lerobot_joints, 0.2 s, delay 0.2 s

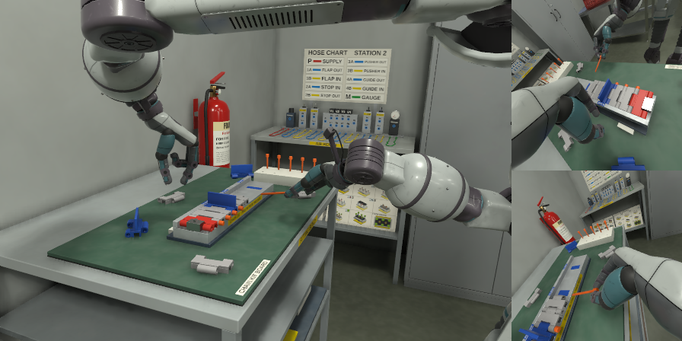R joints 12 18 -46 125 -37 -86 135, 530 -16 93, 72 40 -56, 38 -91 -16, 0, tips 21 45 153, 24 72 154, 9 55 79. L joints 96 43 -103 76 122 -67 -82, 713 234 142, 2 12 -99, 25 96 12, 9, tips 22 -37 153, 23 -79 155, 8 -55 92. Torso joints 552. Base. Camera -131 793 424, 68 -69 -25, -71 -71 2
{"right_j1.pos": 11.7, "right_j2.pos": 17.6, "right_j3.pos": -46.0, "right_j4.pos": 125.3, "right_j5.pos": -37.4, "right_j6.pos": -85.6, "right_j7.pos": 134.7, "right_grip.pos": 0, "right_thumb_x.pos": 21.3, "right_thumb_y.pos": 45.3, "right_thumb_z.pos": 153.1, "right_index_x.pos": 24.1, "right_index_y.pos": 72.4, "right_index_z.pos": 154.4, "right_middle_x.pos": 9.0, "right_middle_y.pos": 55.2, "right_middle_z.pos": 79.5, "left_j1.pos": 95.5, "left_j2.pos": 43.5, "left_j3.pos": -103.1, "left_j4.pos": 76.4, "left_j5.pos": 121.8, "left_j6.pos": -66.7, "left_j7.pos": -82.3, "left_grip.pos": 8, "left_thumb_x.pos": 21.5, "left_thumb_y.pos": -37.2, "left_thumb_z.pos": 153.2, "left_index_x.pos": 23.3, "left_index_y.pos": -78.9, "left_index_z.pos": 155.2, "left_middle_x.pos": 8.3, "left_middle_y.pos": -54.5, "left_middle_z.pos": 92.5, "t1.pos": 552.5, "forward.pos": 0.0, "left.pos": 0.0, "turn_left.pos": 0.0}

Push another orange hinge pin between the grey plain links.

{"right_j1.pos": 8.6, "right_j2.pos": 12.9, "right_j3.pos": -49.0, "right_j4.pos": 117.3, "right_j5.pos": -48.8, "right_j6.pos": -78.5, "right_j7.pos": 151.1, "right_grip.pos": 0, "right_thumb_x.pos": 23.0, "right_thumb_y.pos": 54.5, "right_thumb_z.pos": 150.1, "right_index_x.pos": 25.5, "right_index_y.pos": 63.9, "right_index_z.pos": 151.6, "right_middle_x.pos": 9.0, "right_middle_y.pos": 55.2, "right_middle_z.pos": 79.4, "left_j1.pos": 89.5, "left_j2.pos": 40.9, "left_j3.pos": -98.6, "left_j4.pos": 55.9, "left_j5.pos": 130.6, "left_j6.pos": -80.0, "left_j7.pos": -105.5, "left_grip.pos": 8, "left_thumb_x.pos": 21.7, "left_thumb_y.pos": -37.1, "left_thumb_z.pos": 153.2, "left_index_x.pos": 23.2, "left_index_y.pos": -78.3, "left_index_z.pos": 154.5, "left_middle_x.pos": 8.2, "left_middle_y.pos": -54.8, "left_middle_z.pos": 92.6, "t1.pos": 552.9, "forward.pos": 0.1, "left.pos": 0.1, "turn_left.pos": 0.0}
